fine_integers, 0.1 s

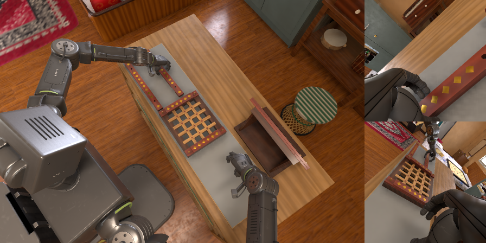R 458 -266 165, -1 0 -100, 40 92 0, 39, tips 12 13 105, 20 65 105, 5 66 105, -8 34 55, -18 33 50. L 592 315 27, -1 0 -100, -99 12 1, 39, tips 12 -13 105, 20 -65 105, 5 -65 105, -8 -34 55, -17 -33 50. Base. Camera 215 -252 1041, 24 27 -93, 74 -68 -1
45765,-26572,16546,-6449,-30686,-55,3930,1228,1342,10461,1992,6497,10502,515,6567,10491,-812,3375,5522,-1805,3278,4996,59196,31549,2688,20785,-23476,-58,3944,1239,-1320,10470,1961,-6523,10537,527,-6525,10510,-838,-3362,5545,-1741,-3276,4963,0,0,0

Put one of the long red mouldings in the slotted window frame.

45752,-26595,16549,-6449,-30685,-62,3929,1218,1344,10464,1985,6525,10489,454,6611,10476,-815,3381,5559,-1776,3281,5028,59180,31524,2418,20800,-23484,-48,3963,1228,-1343,10468,1959,-6566,10558,491,-6572,10527,-850,-3382,5478,-1787,-3272,4929,-2,1,1
